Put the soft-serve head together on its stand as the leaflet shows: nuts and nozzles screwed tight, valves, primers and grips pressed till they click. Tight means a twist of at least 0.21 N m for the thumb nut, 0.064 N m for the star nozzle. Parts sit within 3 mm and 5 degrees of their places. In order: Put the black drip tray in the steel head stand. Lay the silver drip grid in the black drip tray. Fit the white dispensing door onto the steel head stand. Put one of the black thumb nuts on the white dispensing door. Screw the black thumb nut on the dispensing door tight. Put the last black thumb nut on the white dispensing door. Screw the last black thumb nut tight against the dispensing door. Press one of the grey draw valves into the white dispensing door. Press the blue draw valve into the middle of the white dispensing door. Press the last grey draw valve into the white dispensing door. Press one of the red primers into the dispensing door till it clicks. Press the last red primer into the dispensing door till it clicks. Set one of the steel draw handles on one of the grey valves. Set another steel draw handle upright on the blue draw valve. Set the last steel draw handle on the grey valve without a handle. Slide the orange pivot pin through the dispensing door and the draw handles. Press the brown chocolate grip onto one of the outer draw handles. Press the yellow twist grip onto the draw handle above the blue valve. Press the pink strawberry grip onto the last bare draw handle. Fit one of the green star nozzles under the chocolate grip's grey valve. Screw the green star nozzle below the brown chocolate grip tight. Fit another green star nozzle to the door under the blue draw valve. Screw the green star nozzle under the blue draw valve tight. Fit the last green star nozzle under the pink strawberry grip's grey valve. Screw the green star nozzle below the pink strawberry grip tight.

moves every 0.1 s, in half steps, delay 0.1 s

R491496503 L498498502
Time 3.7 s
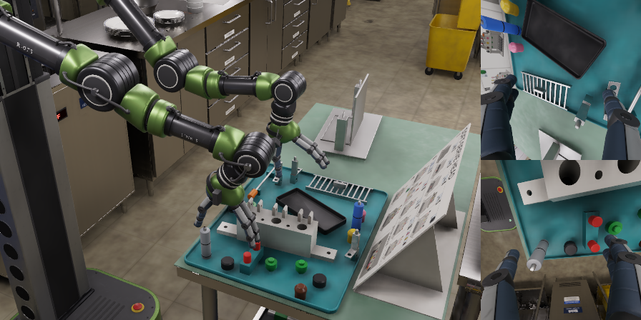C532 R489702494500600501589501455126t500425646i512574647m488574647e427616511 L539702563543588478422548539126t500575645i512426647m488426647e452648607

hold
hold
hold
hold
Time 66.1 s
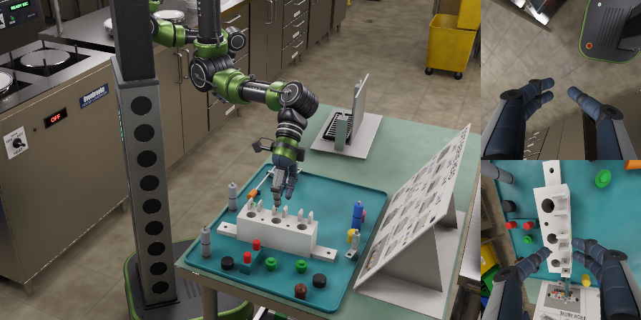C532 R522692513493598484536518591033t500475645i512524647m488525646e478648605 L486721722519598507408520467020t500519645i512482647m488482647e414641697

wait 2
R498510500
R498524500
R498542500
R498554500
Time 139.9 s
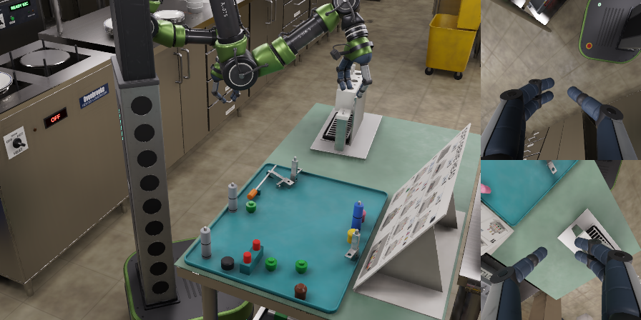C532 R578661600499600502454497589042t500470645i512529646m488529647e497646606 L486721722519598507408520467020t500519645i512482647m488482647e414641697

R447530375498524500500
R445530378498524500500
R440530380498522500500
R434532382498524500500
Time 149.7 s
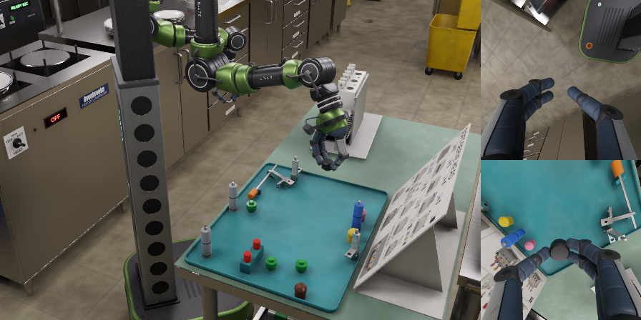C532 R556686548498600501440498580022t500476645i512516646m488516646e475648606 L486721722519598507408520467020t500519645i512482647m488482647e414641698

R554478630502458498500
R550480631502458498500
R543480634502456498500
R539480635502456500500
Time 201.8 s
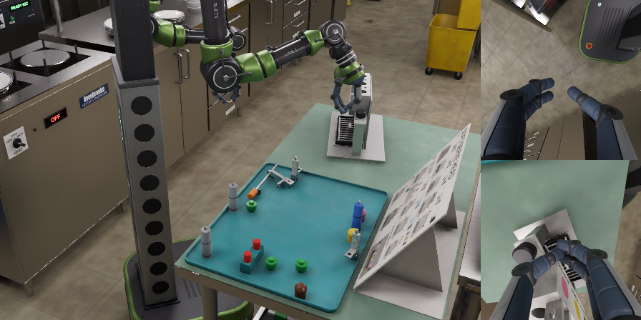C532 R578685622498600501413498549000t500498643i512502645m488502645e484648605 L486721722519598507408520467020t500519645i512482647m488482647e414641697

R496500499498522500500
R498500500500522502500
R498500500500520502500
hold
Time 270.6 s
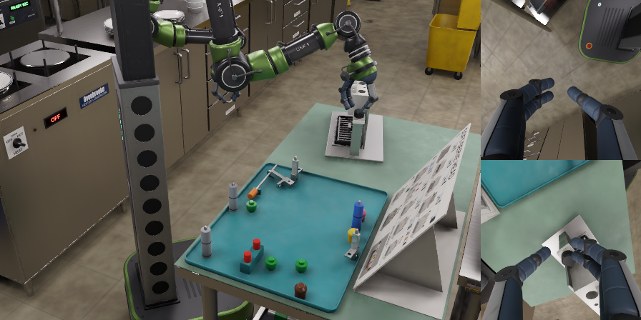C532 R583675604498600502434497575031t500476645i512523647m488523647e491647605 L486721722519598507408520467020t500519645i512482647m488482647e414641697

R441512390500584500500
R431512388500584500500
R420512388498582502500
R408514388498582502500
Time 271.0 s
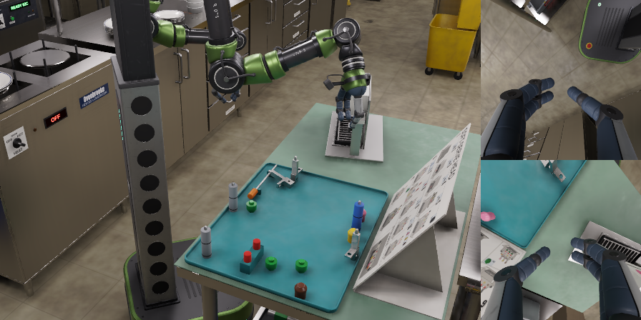C532 R573677585499600504477496597032t500475646i512523647m488523647e488647603 L487721722519598507408520467020t500519645i512482647m488482647e414641697

R399516395498580502500
R390518399500576502500
R382518408500572502500
R373518416500570500500
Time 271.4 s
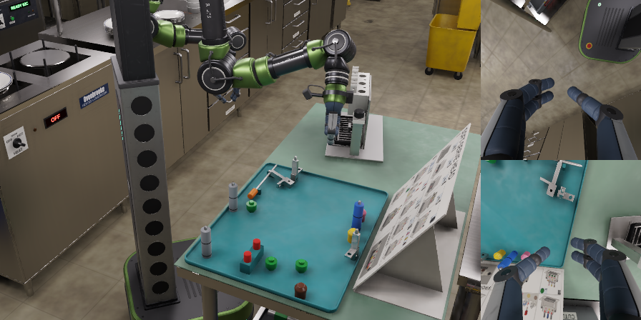C532 R558680566500600504524496597032t500475646i512523647m488523647e481648602 L486721722519598507408520467020t500519645i512482647m488482647e414641697

R367516425498568500500
R361516435498566502500
R360516442500564502500
R357518450500564502500
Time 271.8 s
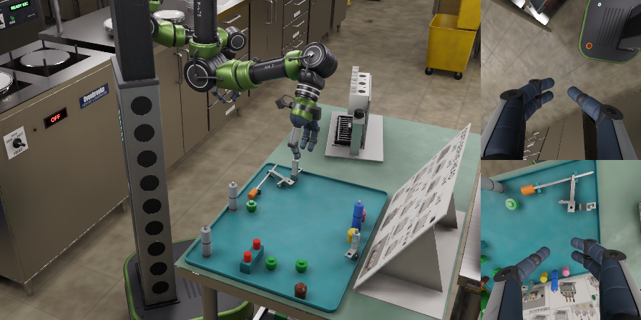C532 R536683553502600504560495580032t500475646i512523647m488523647e473647607 L486721722519598507408520467020t500519645i512482647m488482647e414641697

R355520460500564502500
R355522470500564502500
R366526478498560502500
R381532485498552502500
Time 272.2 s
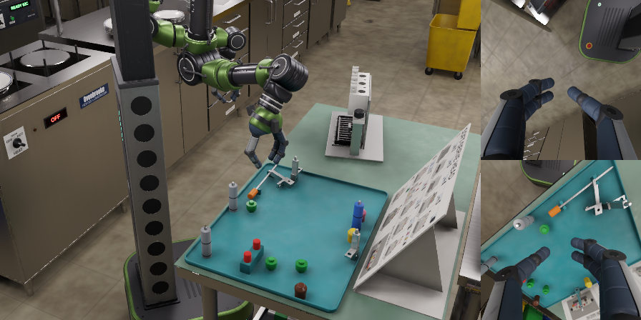C532 R512686545504600503586495552032t500475646i512523647m488523647e468646615 L486721722519598507408520467020t500519645i512482647m488482647e414641697

R405538487500540502500
R433540488500528502500
R461534491500516502500
R481520495
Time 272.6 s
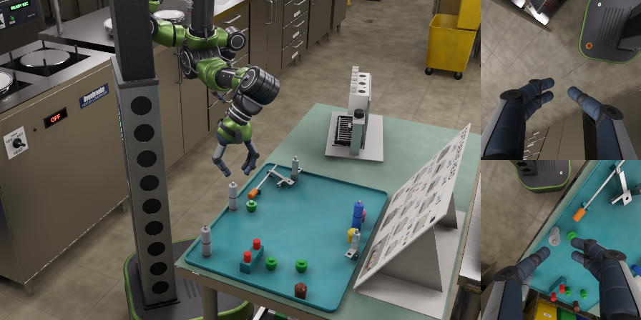C532 R494692542505600502596495527032t500475646i512523647m488523647e469645622 L486721722519598507408520467020t500519645i512482647m488482647e414641697

hold
R498502500
hold
hold
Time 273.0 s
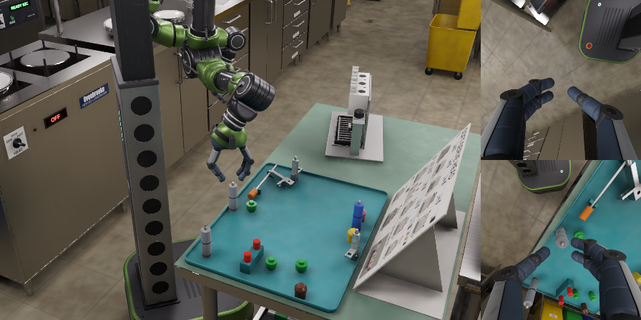C532 R492694541504600502597496524032t500475646i512523647m488523647e470645622 L486721722519598507408520467020t500519645i512482647m488482647e414641697

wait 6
R500500500
hold
hold
R502512502t500497500i500504500m500504500
R502524502500502500500
R502536502m500503500
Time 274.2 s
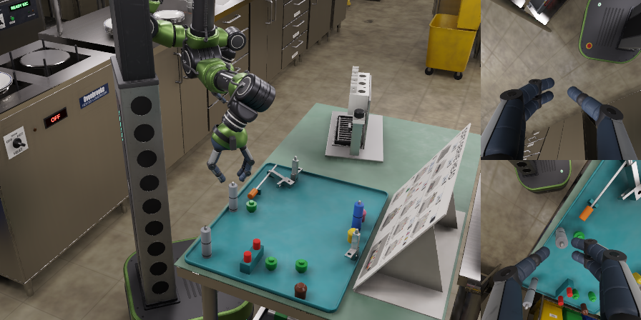C532 R492695541504600502597496524035t500473646i512525647m488525647e470645622 L486721722519598507408520467020t500519645i512482647m488482647e414641697

R502542500
R502538500
R502528500
R500516502
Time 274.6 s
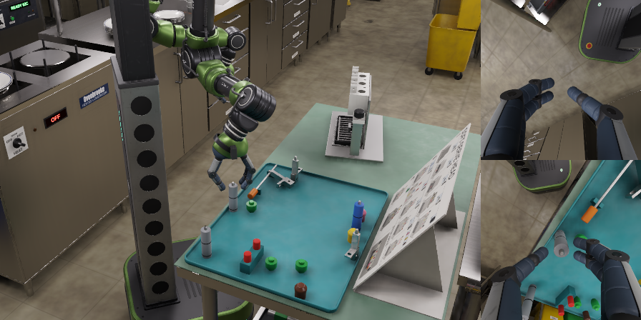C532 R493702542504600502597496524038t500472646i512527647m488527647e469645622 L486721722519598507408520467020t500519645i512482647m488482647e414641697

hold
hold
hold
Rt500504500i500495500m500495500
Rt500505500i500494500
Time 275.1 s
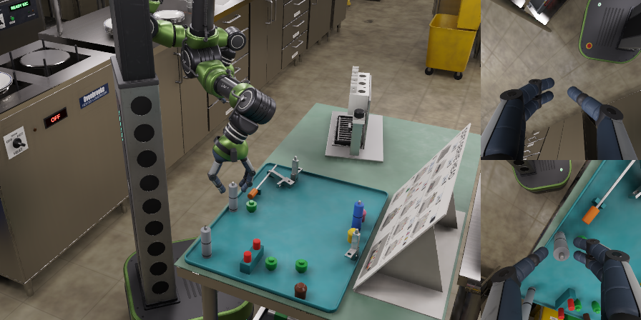C532 R493704542504600502597496524038t500472646i512527647m488527647e469645622 L486721722519598507408520467020t500519645i512482647m488482647e414641697

Rt500505500i500494500m500495500
Rt500505500i500494500m500495500
Rt500505500i500494500m500495500
Rt500505500i500494500m500495500
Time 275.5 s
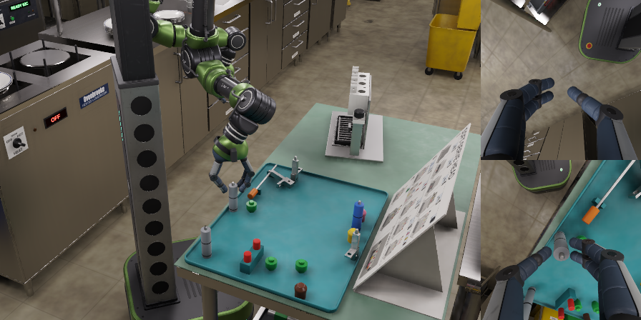C532 R493703542504600502597496524025t500478646i512520647m488521647e469645622 L486721722519598507408520467020t500519645i512482647m488482647e414641697

Rt500505500i500494500m500495500
Rt500505500i500494500m500495500
Rt500501500i500496500m500494500
Rt500505498i500495498m500496499
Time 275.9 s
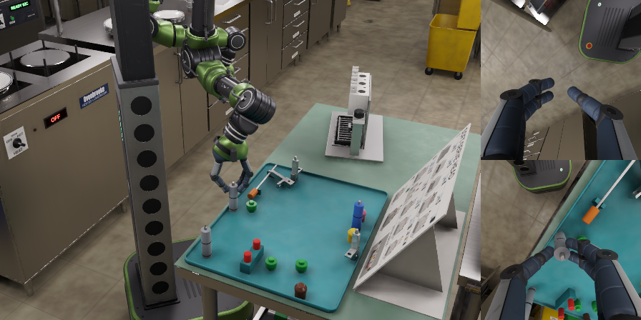C532 R493703542504600502597496524017t500482646i512515648m488516647e469645622 L486721722519598507408520467020t500519645i512482647m488482647e414641697

R500498500t500513494i500490495m500491496
R500492500t500521490i500485493m500486493
R500482500t500522490i500484493m500485493
R498464500t500520491i500483493m500484493
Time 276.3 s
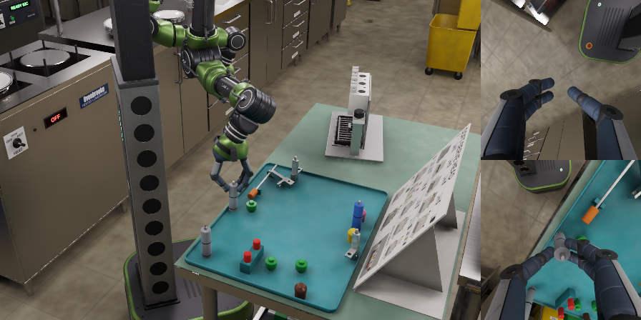C532 R493703542504600502597496524014t500484645i512514647m488515646e469645622 L486721722519598507408520467020t500519645i512482647m488482647e414641697

R498454500
R498460500
hold
hold
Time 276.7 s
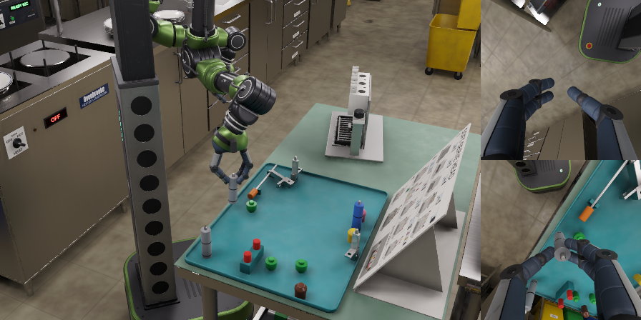C532 R493696542504600501597496524014t500484644i512514647m488515646e469645622 L486721722519598507408520467020t500519645i512482647m488482647e414641697

hold
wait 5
R498474500
R504454499498500498500
R531452485491504492500
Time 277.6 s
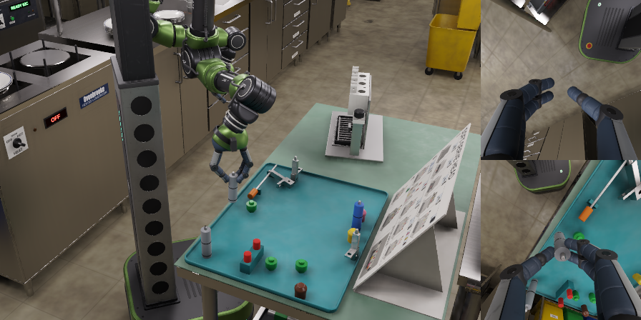C532 R493695542504600502597496524014t500484644i512514647m488515646e469645622 L486721722519598507408520467020t500519645i512482647m488482647e414641697

R566468471484510485500
R597482460480516476500
R616490456477518469500
R625488459477520467500
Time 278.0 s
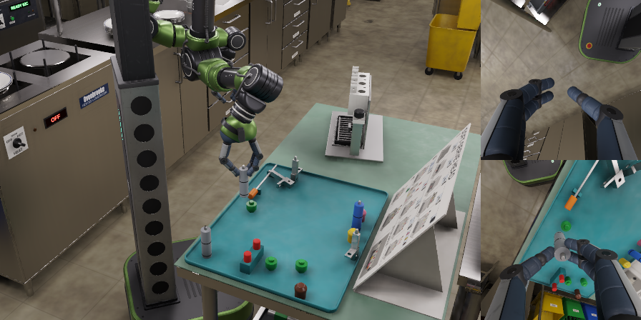C532 R502689538511599494598490520014t500484644i512514647m488515646e470646618 L486721722519598507408520467020t500519645i512482647m488482647e414641697

R632486465478522466500
R637482474482524464500
R638480480484526463500
R636476492486526463500
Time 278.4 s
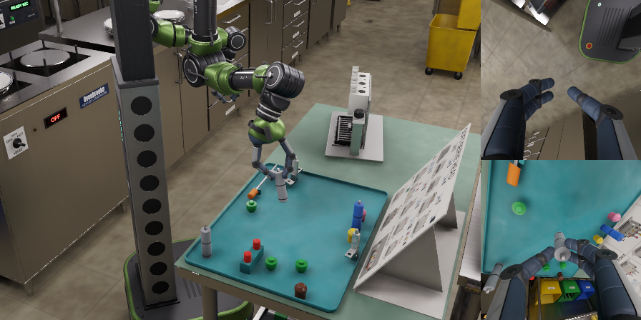C532 R524687531528594479596474510014t500484644i512514647m488515646e473647611 L486721722519598507408520467020t500519645i512482647m488482647e414641697

R634474502491526462500
R632470511495528462500
R631466517497528463500
R632464526500530464500
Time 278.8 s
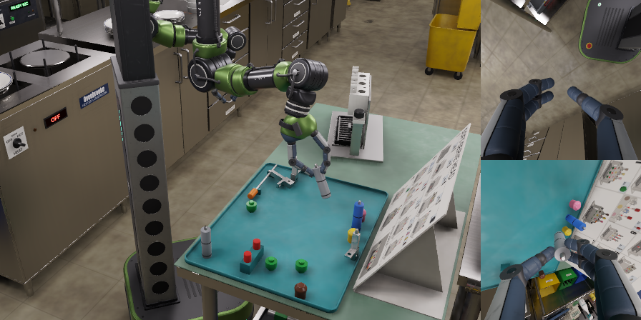C532 R548682530542584467589454497014t500484644i512514647m488515646e478648604 L486721722519598507408520467020t500519645i512482647m488482647e414641697

R632462536504530464500
R630464548508530465500
R626468559512530468500
R618468568516532468500
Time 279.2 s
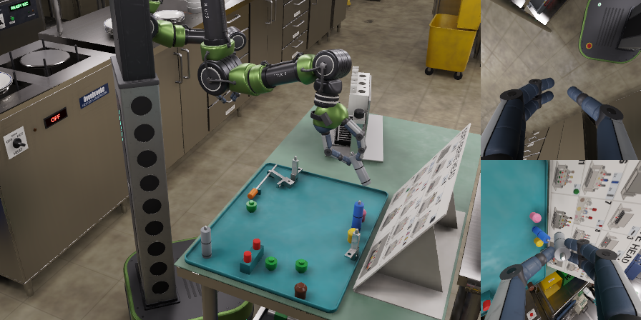C532 R571676536552575459576438481013t500484644i512514647m488515646e485647599 L486721722519598507408520467020t500519645i512482647m488482647e414641697

R612466577519532471500
R605464584523532474500
R597464593524532478500
R590464601526532482500
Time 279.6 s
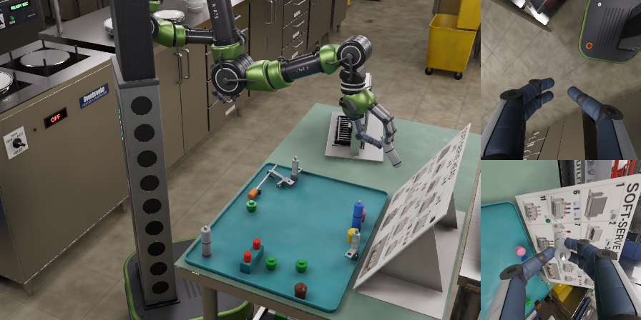C532 R591671548556570456559429462013t500484644i512514647m488515646e494646597 L487721722519598507408520467020t500519645i512482647m488482647e414641697

R580466610527530485500
R571470616531528487500
R562474621532528492500
R552474629531528495500
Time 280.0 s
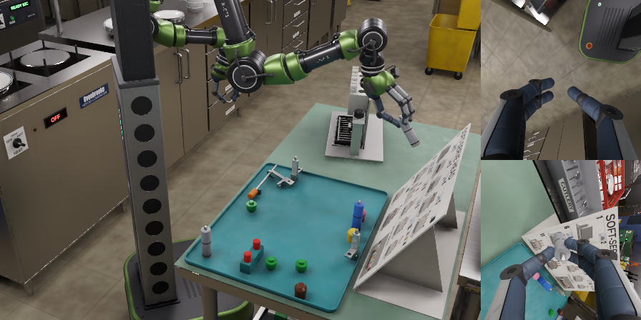C532 R606665566554572457543432441013t500484644i512514647m488515646e504644597 L487721722518598507408520467020t500519645i512482647m488482647e414641697

R541472633531526499500
R530472637530524501500
R522472638531524506500
R514474639531524508500
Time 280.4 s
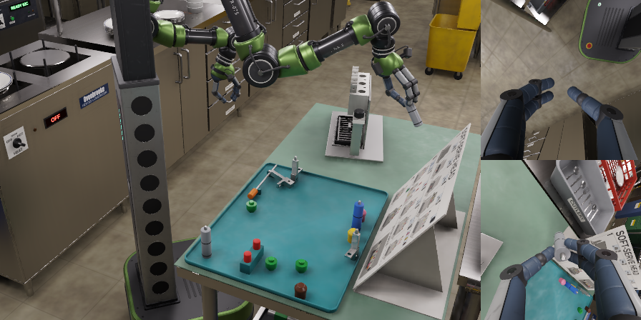C532 R614661589548579462532444424013t500484644i512514647m488515646e513641601 L487721722519598507408520467020t500519645i512482647m488482647e414641697

R508474638530522512500
R498472638528520513500
R489470638528518515500
R478472636525518517500
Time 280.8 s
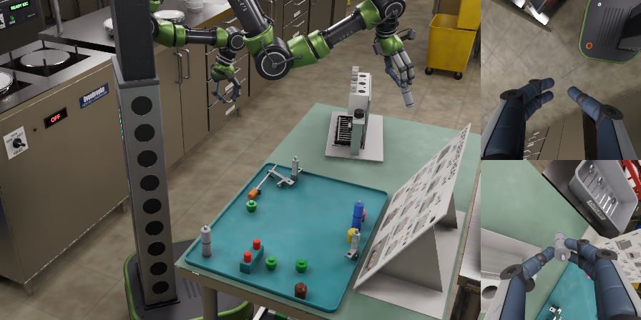C532 R615657612538587470523459412013t500484644i512514647m488515646e520638607 L487721722519598507408520467020t500519645i512482647m488482647e414641697

R472472635525518519500
R466472632523516520500t500518492m500483492
R464468632522516522500
R458464631520514524500
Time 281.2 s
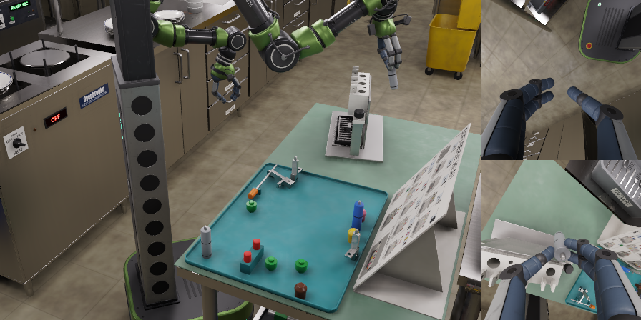C532 R611653636526594479517475405013t500484644i512514647m488515646e525635614 L486721722519598507408520467020t500519645i512482647m488482647e414641697

R453462628520514526500
R451472613516510525500
R455488593513508521500
R467516559508506514500
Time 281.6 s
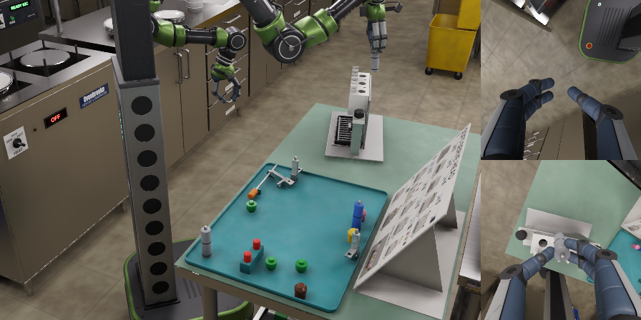C532 R604647658510599488511487401013t500484644i512513647m488515646e529631621 L486721722519598507408520467020t500519645i512482647m488482647e414641697

R483538527
R493536507
R498520498502500500500
hold
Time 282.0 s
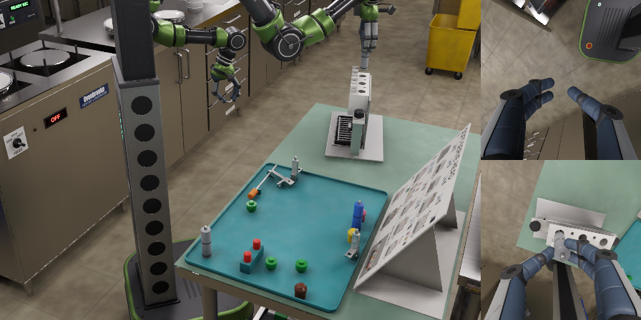C532 R599652666504600491509491401013t500484644i512513647m488515646e527632623 L486721723519598507408520467020t500519645i512482647m488482647e414641697

hold
R498498500
hold
hold
hold
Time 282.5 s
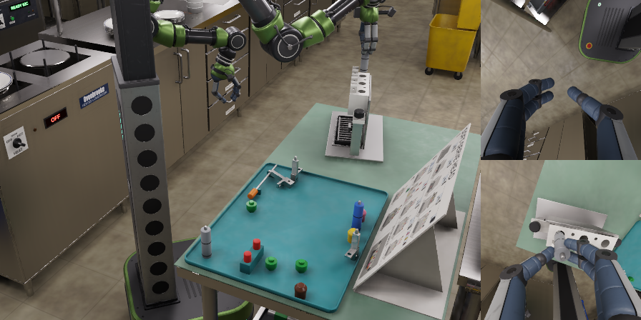C532 R600652666504600492510492401013t500484644i512513647m488515646e527632623 L486721723519598507408520467020t500519645i512482647m488482647e414641697

hold
hold
hold
R496498497
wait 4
R496502497
R497506495
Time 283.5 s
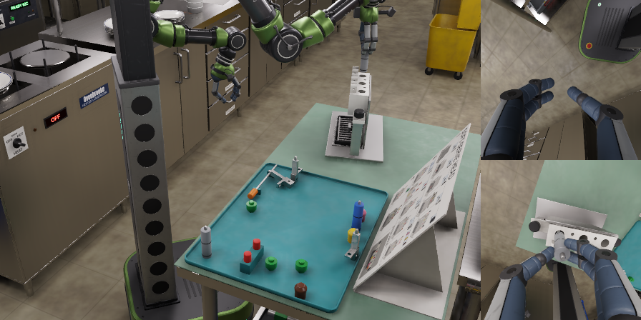C532 R599652665504600492510492401013t500484644i512513647m488515646e527632623 L486721722519598507408520467020t500519645i512482647m488482647e414641697

R497510493
R497512495
R497512495
R498512498
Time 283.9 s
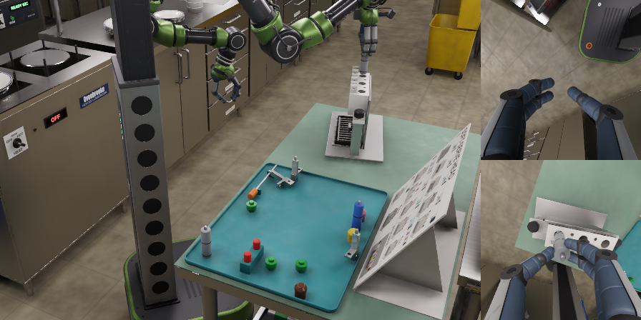C532 R599654665504600492510492401013t500484644i512513647m488515646e526633622 L486721722519598507408520467020t500519645i512482647m488482647e414641697

R498512500
R498512500
R498512500
R498512500
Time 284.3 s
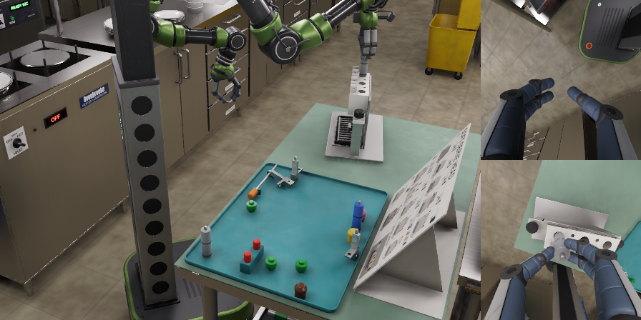C532 R599656665504600492510491401013t500484644i512513647m488515646e525633622 L486721722519598507408520467020t500519645i512482647m488482647e414641697

R498514498
R496514497
R498512498
R498512500
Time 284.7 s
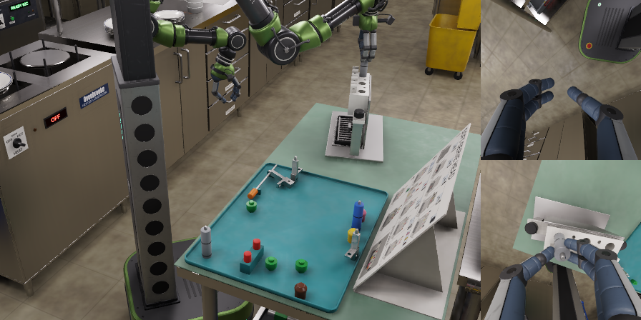C532 R599659665504600492510492401013t500484644i512513647m488515646e525634622 L486721723519598507408520467020t500519645i512482647m488482647e414641697

R498512500
R498514500t500518493i500483492
R498514498
R498514498
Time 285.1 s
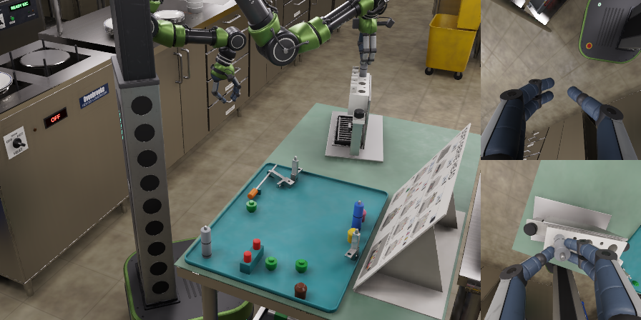C532 R599661665504600492510492401013t500484644i512513647m488515646e524634621 L486721723519598507408520467020t500519645i512482647m488482647e414641697

R498512498
R498512498
R498512498
R498512498
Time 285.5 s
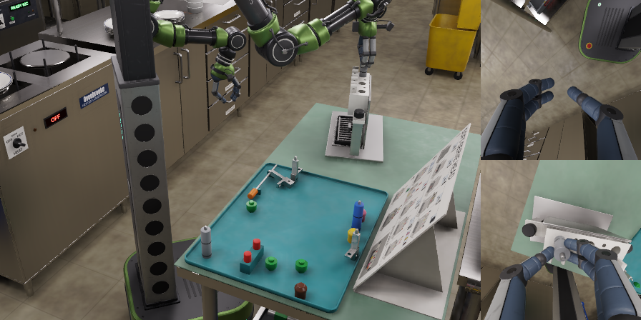C532 R600664665504600492510492401013t500483645i512513646m488514646e523634621 L486721723519598507408520467020t500519645i512482647m488482647e414641697

R498512500
R498512500
R498512500
R496512499
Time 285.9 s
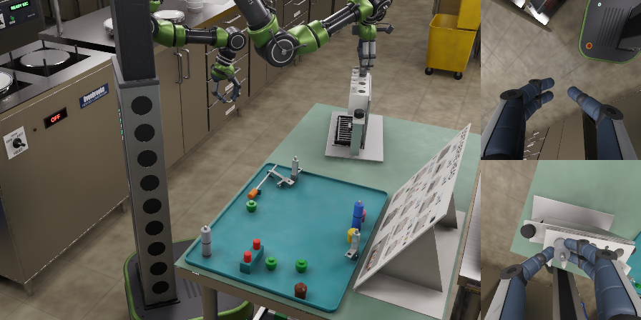C532 R600666665504600492510492401013t500483645i512513646m488514646e523635621 L486721723519598507408520467020t500519645i512482647m488482647e414641697

R496512499
R498514500
R498514498
R498512498
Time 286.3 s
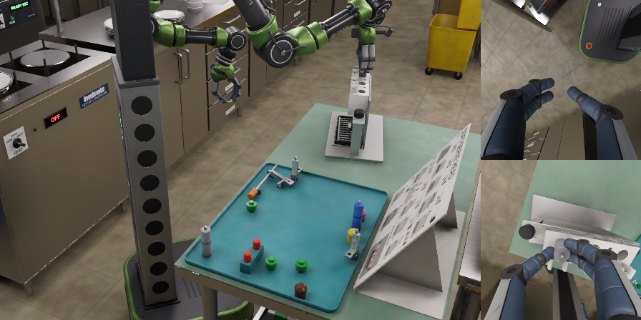C532 R599669665504600492510492401013t500483645i512513646m488514646e522635621 L486721723519598507408520467020t500519645i512482647m488482647e414641697

R498512498
R498512500
R496512499
R496516499
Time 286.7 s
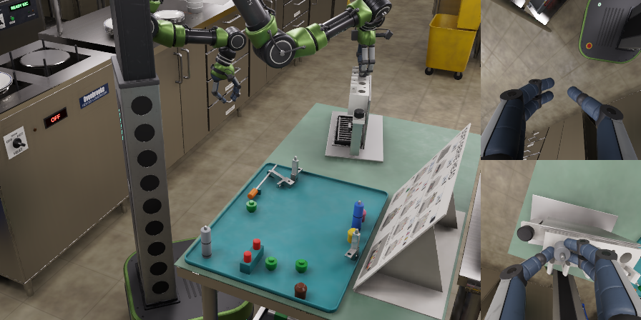C532 R600670665504600492510492401013t500483645i512513646m488514646e522635621 L486721722519598507408520467020t500519645i512482647m488482647e414641697

R496520499
R500500500500500500500
R498498500
Rt500520491i500484493m500485494
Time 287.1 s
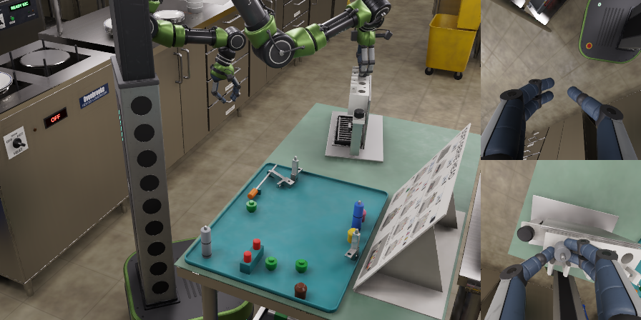C532 R600671665505600492509492401013t500484644i512513646m488515646e522635621 L486721722519598507408520467020t500519645i512482647m488482647e414641697

hold
hold
hold
R496496497
R498492498
